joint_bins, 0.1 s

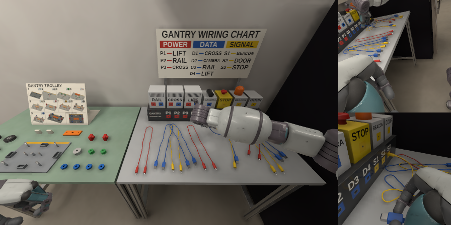R joints 92 44 -84 107 33 -106 155, 760 -252 76, 46 4 -89, 5 -100 -2, 3, tips 25 41 133, 27 72 136, 9 56 79. L joints 88 115 -86 134 126 -54 -55, 296 413 143, -22 -13 -97, -51 86 0, 11, tips 24 -36 133, 26 -81 135, 8 -54 93. Torso joints 480. Base. Head 0 37. Camera 203 0 607, 80 0 -60, 0 -100 0

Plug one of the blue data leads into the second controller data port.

127 122 129 116 129 127 131 0 128 128 128 128 128 128 128 128 128 128 128 128 128 128 128 128 24 128 128 128 128 128 128 128 128 128 129 128 128 128 128 128
